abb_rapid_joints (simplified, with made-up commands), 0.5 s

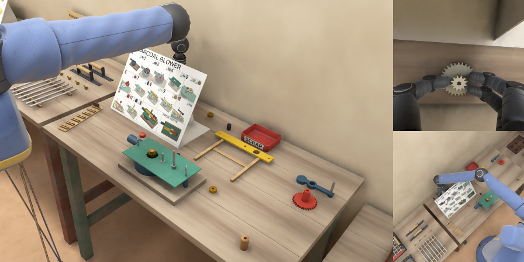R joints 88 -3 -113 53 -68 13 52, 911 145 11, -1 4 -100, -12 99 5, 35, tips 0 -29 158, 15 28 160, -15 28 160. Torso joints 759. Base. Camera -59 -1086 889, 55 62 -56, 76 -65 4
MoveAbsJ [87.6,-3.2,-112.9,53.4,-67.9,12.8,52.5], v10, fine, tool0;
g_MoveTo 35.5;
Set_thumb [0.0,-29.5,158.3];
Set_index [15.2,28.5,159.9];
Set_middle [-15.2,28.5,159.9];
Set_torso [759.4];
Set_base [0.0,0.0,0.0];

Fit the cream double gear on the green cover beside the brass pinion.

g_MoveTo 22.3;
Set_thumb [0.0,-24.4,158.3];
Set_index [15.2,19.2,159.9];
Set_middle [-15.2,19.2,159.9];
